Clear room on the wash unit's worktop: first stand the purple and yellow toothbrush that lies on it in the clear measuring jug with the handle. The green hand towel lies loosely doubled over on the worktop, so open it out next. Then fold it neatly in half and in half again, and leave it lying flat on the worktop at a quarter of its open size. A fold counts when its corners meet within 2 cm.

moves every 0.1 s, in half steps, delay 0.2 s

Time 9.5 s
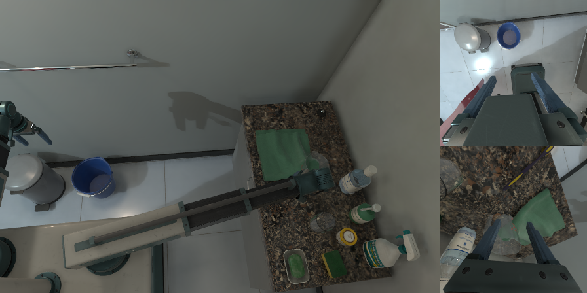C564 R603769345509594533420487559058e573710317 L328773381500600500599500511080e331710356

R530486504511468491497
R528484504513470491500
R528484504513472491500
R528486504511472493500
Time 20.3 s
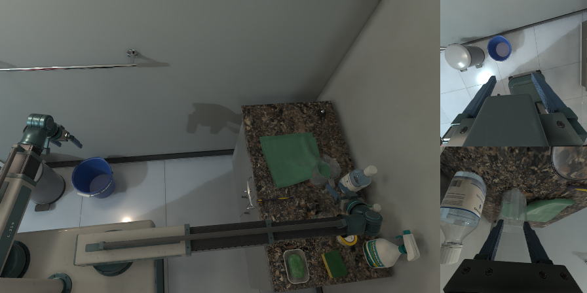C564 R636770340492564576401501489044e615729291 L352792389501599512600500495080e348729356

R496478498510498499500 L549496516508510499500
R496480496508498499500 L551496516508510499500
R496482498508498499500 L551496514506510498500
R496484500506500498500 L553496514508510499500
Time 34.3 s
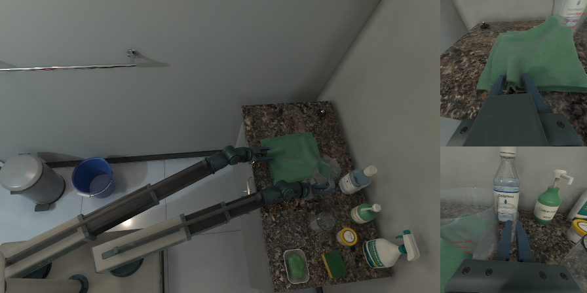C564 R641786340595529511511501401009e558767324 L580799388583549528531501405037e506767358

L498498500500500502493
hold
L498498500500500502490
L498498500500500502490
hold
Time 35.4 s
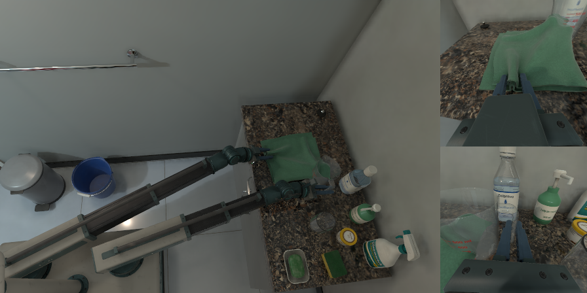C564 R641786340595529511511501401009e558767324 L580799388583549528531501405031e506767358

hold
L498498500500500502490
L498498500500500502490
L498498500500500502490
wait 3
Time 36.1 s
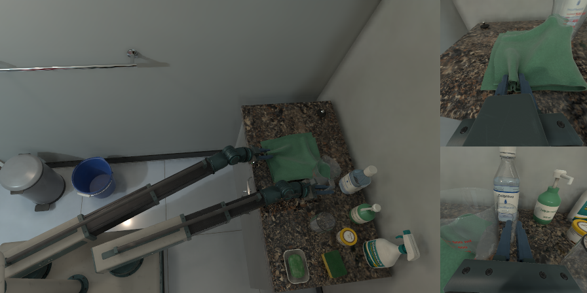C564 R641786340595529511511501401009e558767324 L580799388583549528531501405023e506767358

L498498500500500502494
hold
hold
hold
L498498500498500502495
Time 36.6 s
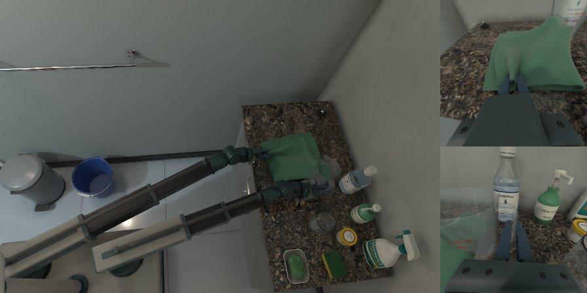C564 R641786340595529511511501401009e558767324 L580799388583549528531501405011e506767358

L498500500498500502495
L498500500500500502495
L498498500500500502495
L498498500500500502495
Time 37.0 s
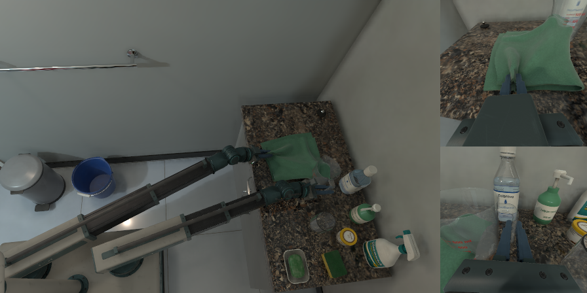C564 R641786340595529511511501401009e558767324 L580799388583549527531500405009e506767358

L498500500
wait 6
L496498502
L494498504
L492498505500500500500
L489496507
L487496507
L487496509500500500500
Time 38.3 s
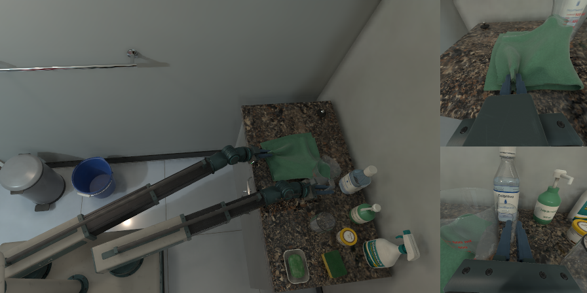C564 R641786340595529511511502401009e558767324 L579799388583549527531500405009e505767359

L487496509
L487496511500500500500
L485494511
L485494509
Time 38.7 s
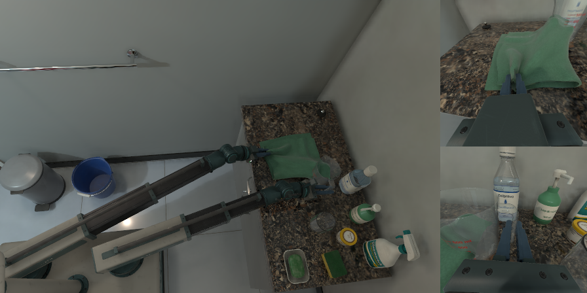C564 R641786340595529511511502401009e558767324 L578798390583548527531500405009e504767360

L485494509500498500500
L485494511
L485494513500500500500
R500494496 L485496511
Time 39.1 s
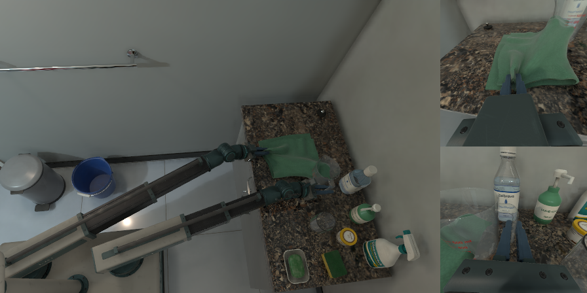C564 R641786340595529511511502401009e558767324 L576798391584547527531500405009e502767361

L485496509
L485496509502498500500
hold
hold
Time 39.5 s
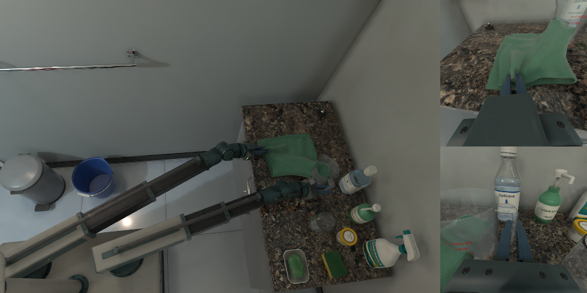C564 R641786341595529511511502401010e558767324 L574797392584547527530499405009e500767362

hold
L489498507
L487498509
L485498511
L485498511
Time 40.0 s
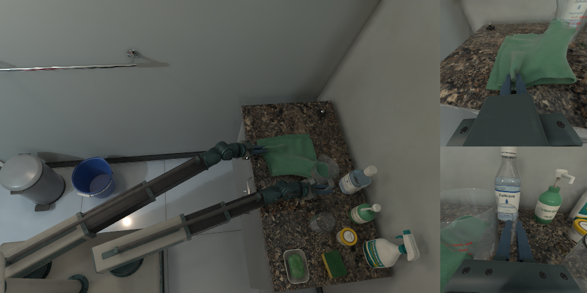C564 R641786341595529512511502401010e558767324 L573797393584546527531500405009e499767362

L485498511
L485498511
L487498511
hold
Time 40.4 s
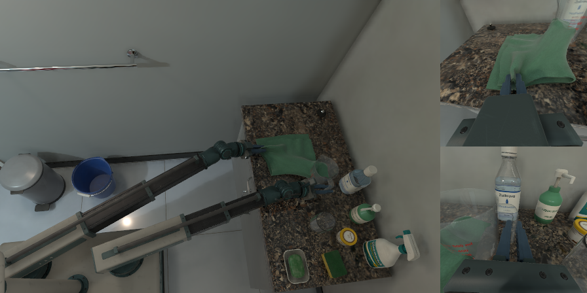C564 R641786341595529512512502401010e558767324 L572797393585546527531499405009e498767363

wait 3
L485500511
L483500513
L483498513
L483498513
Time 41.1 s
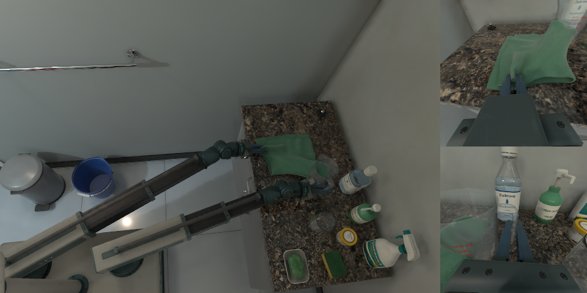C564 R641786341595529512512502401010e558767324 L572797394585546527531499405009e498767364

L481500515
L481500515
hold
hold
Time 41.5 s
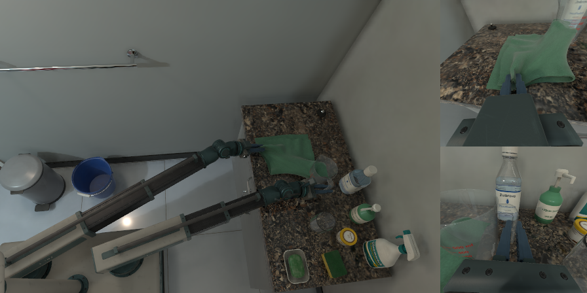C564 R640786341595529512512502401010e557767324 L571797395585546527530499405009e497767364

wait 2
L483498515
L481498517
L479500516
L479500516
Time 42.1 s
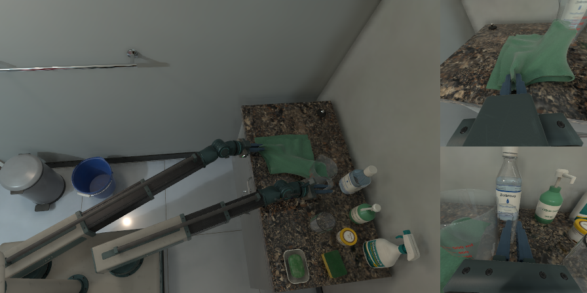C564 R640786341595529512512502401010e557767324 L570797395585546526530499405009e496767365

L479500516
L477500518
hold
hold
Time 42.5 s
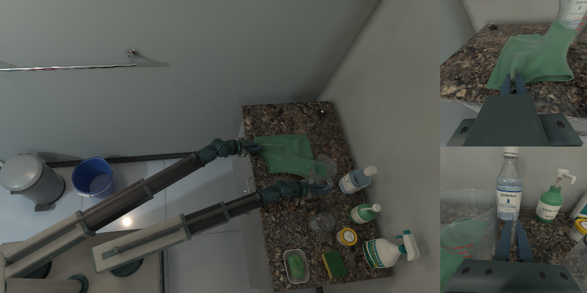C564 R640786341595529513513502401010e557767324 L569797396585546526530499405009e495767366

hold
L479500516
L477500518
L475500518
L473500518
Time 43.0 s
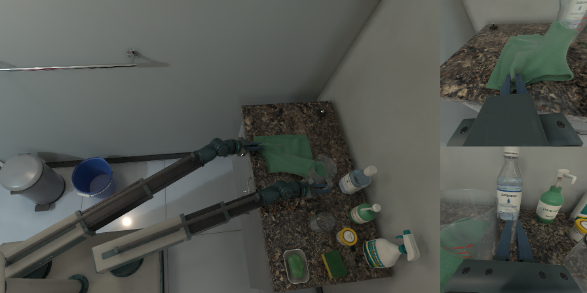C564 R640786342595529513513502401010e557767324 L569797396585546526530499405010e494767366

L472500520
L474502522
L474502520
hold
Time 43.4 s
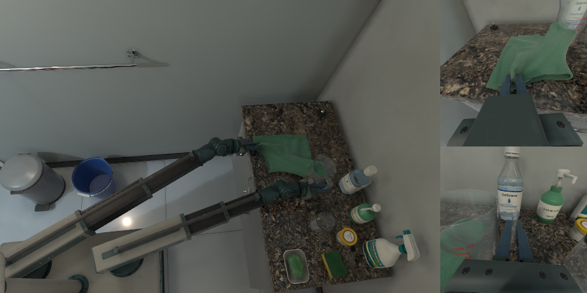C564 R639786342595529513513502401010e557767324 L568797397585546526530498404010e493767367

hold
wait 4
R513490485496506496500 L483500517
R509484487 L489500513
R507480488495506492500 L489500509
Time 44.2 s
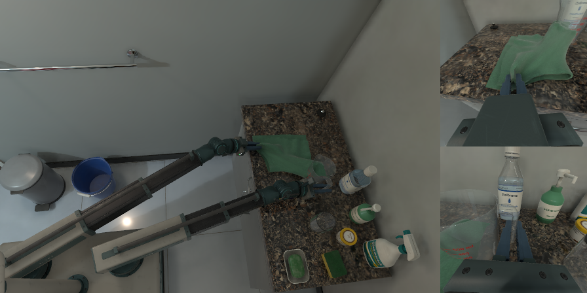C564 R639786342595529513513502401010e557767324 L567797397585546525529498404010e493767367

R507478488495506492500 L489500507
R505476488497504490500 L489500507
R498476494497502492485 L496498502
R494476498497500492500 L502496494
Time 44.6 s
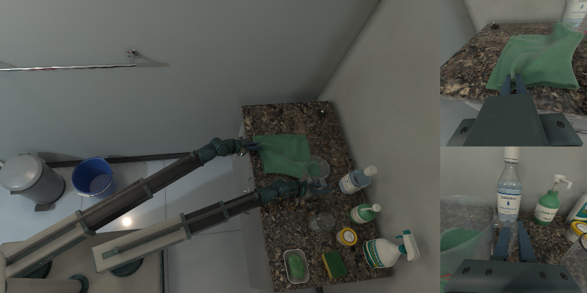C564 R639784341596525511511499401016e555767325 L568797397584546527531499405009e494767366

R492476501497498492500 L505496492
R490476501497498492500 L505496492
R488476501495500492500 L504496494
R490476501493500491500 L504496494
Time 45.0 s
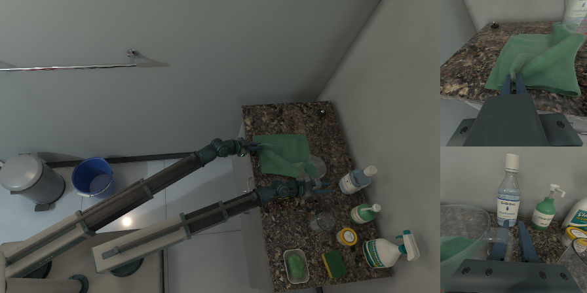C564 R638780341597520511512496401020e554767325 L569797396584547528531500405009e495767365

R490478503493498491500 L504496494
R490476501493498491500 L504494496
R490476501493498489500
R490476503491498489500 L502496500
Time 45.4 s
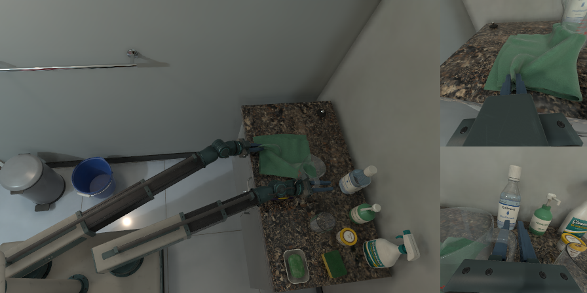C564 R636776342599514510512490401012e552767325 L570797395584547528531500405009e496767364

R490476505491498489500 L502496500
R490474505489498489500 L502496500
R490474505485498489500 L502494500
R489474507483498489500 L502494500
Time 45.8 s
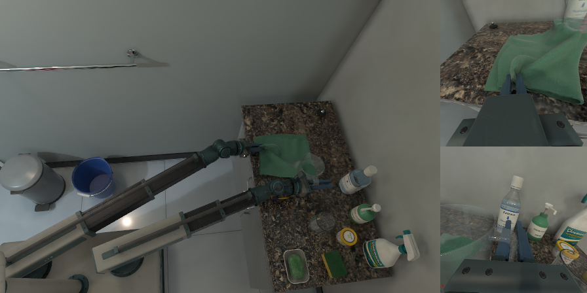C564 R635772343599507511512481403011e549767326 L571797396584547528531500405009e497767365

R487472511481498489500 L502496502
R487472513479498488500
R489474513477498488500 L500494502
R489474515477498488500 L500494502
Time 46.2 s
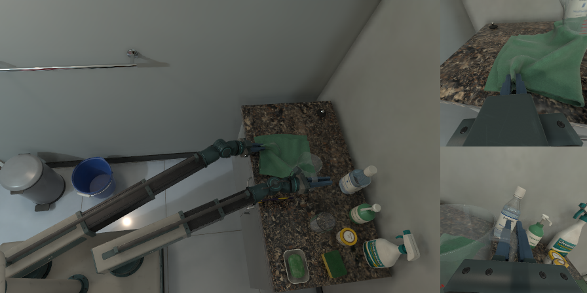C564 R632768345599499512511466407011e547767327 L572797396584547528531500405009e498767365

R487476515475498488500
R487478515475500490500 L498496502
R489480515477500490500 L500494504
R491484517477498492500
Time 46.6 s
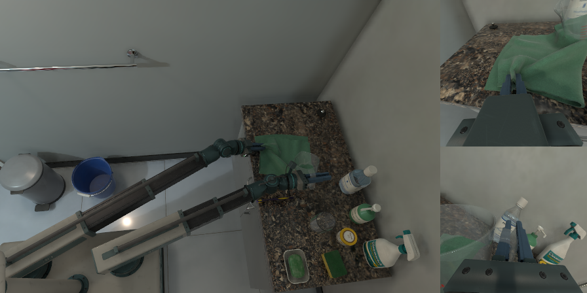C564 R630764349599493514508448415011e545767329 L572797396584547528531500405009e498767365

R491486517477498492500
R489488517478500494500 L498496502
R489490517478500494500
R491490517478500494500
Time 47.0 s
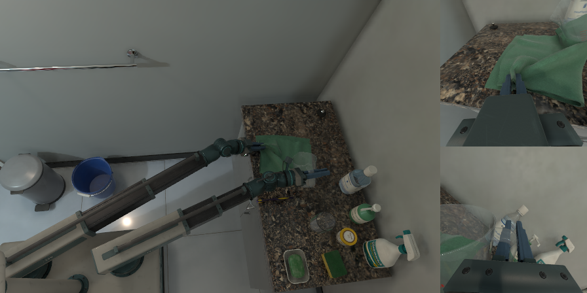C564 R628761353598489516505433426011e544767331 L572797397584547528531500405009e498767366

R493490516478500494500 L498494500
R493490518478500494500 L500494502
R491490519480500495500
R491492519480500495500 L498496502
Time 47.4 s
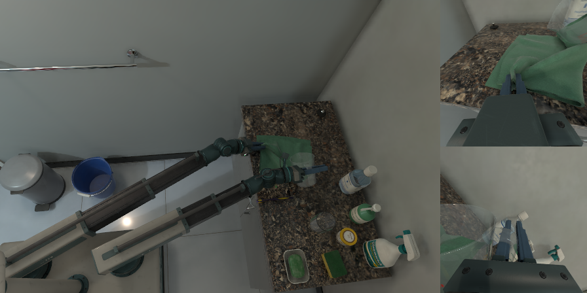C564 R627760357598488517501421438011e543767334 L572797397584547528531500405009e498767366

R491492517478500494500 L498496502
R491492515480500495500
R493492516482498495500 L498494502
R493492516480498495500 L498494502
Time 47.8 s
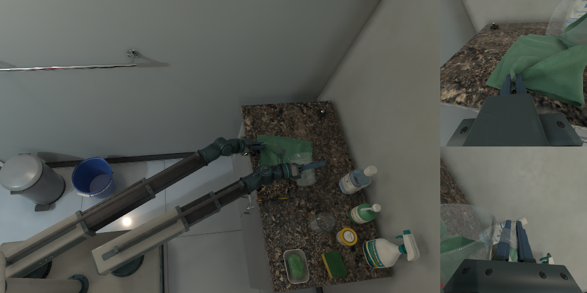C564 R625760361597487519498413451011e542767337 L572797398584547528531500405009e498767367

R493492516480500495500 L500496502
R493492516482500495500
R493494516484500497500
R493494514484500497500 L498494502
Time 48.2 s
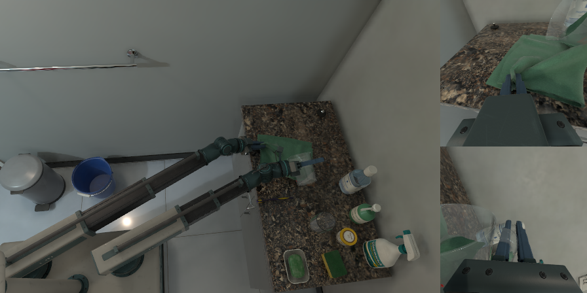C564 R624759365597486521495407463011e541767339 L573797399584547528531500405009e499767367

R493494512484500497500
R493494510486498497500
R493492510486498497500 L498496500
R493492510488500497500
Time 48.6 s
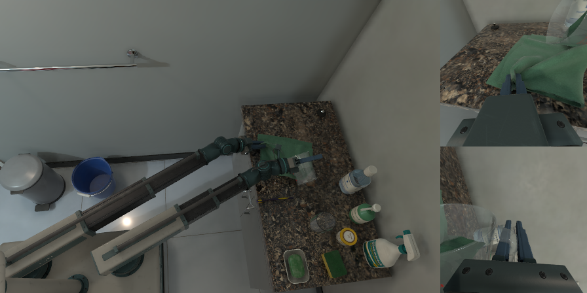C564 R623759368597486522492404474011e540767341 L573797399584547528531500405009e499767368

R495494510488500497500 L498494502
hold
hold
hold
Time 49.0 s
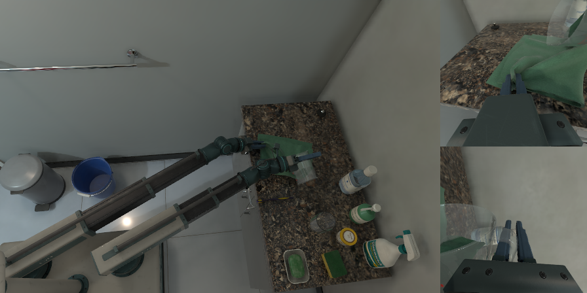C564 R622759371596486524490402482011e540767343 L573797399584547528531500405009e499767368

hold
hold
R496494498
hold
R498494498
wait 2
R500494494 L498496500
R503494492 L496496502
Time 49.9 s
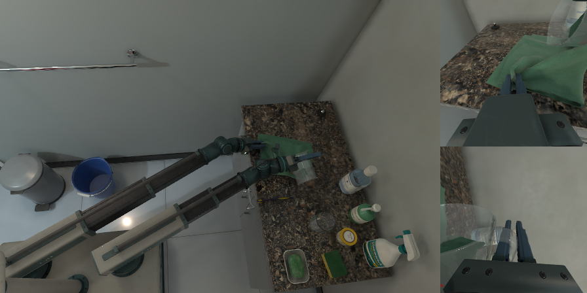C564 R622759371596486524490402482011e540767343 L573797399584547528531500405009e499767368

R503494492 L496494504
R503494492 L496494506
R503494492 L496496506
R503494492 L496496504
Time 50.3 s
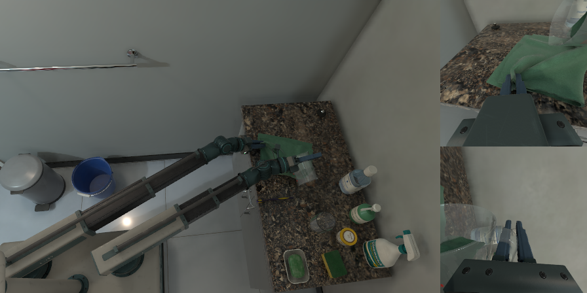C564 R622759370596486524490402482011e540767342 L572797400584547528531500405009e498767369

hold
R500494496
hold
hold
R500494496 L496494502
